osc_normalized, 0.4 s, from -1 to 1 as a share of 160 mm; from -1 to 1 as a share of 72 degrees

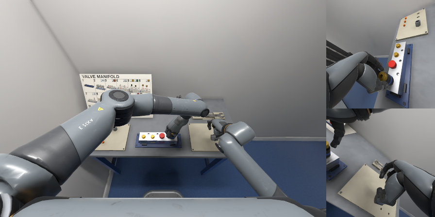R 433 -270 147, -1 0 -100, 100 1 -1, 16, tips 17 24 107, 26 69 109, 6 44 75, -13 40 66. L 450 -56 127, 0 0 -100, 68 -73 1, 32, tips 16 -22 124, 26 -71 124, 6 -70 125, -13 -42 59. Base. Head 0 52. Camera 125 -1 752, 62 0 -78, 0 -100 0

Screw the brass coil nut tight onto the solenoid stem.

[0.000, 0.000, 0.000, 0.000, 0.000, 0.000, 0.66, 0.000, 0.000, 0.000, 0.000, 0.000, 0.000, 0.000, 0.000, 0.000, 0.000, 0.000, 0.000, 0.001, 0.012, -0.001, 0.000, 0.005, 0.657, 0.28, 0.000, 0.000, 0.000, 0.000, 0.000, 0.000, 0.000, 0.000, 0.000, 0.001, 0.002, 0.016, 0.000, 0.000, 0.000, 0.000, 0.000]
